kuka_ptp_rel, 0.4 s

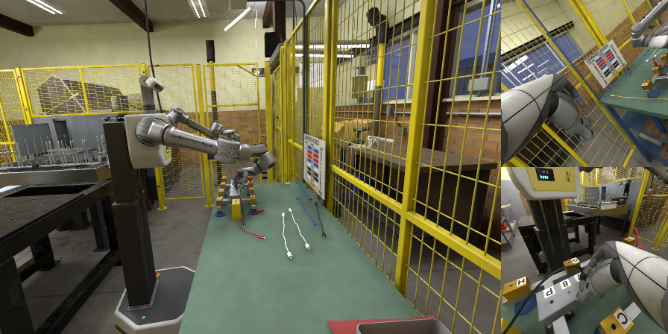R joints 66 40 -71 83 129 -97 -58, 490 -144 950, -54 -28 -79, -56 83 9, 1, tips 18 38 122, 19 63 123, 7 49 68, -12 46 61. L joints 25 103 -55 103 16 29 67, 579 471 1112, 37 -31 -88, -67 56 -48, 12, tips 16 -30 123, 18 -71 124, 7 -47 80, -11 -44 71. Torso joints 792. Base. Camera 342 -1488 1369, 17 96 -22, 98 -18 -4

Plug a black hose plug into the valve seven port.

R: PTP_REL {A1 -0.54, A2 -0.62, A3 -0.17, A4 -0.86, A5 -0.67, A6 0.07, A7 -0.62}
R: GRIP(0.0)
R: SET_thumb({thumb_x 0.5, thumb_y 2.0, thumb_z -1.5})
R: SET_index({index_x 0.6, index_y -2.1, index_z -1.5})
R: SET_ring({ring_x 0.0, ring_y 0.2, ring_z -1.2})
L: PTP_REL {A1 0.17, A2 -0.12, A3 -0.09, A4 -0.14, A5 -0.27, A6 0.01, A7 0.26}
L: GRIP(12.2)
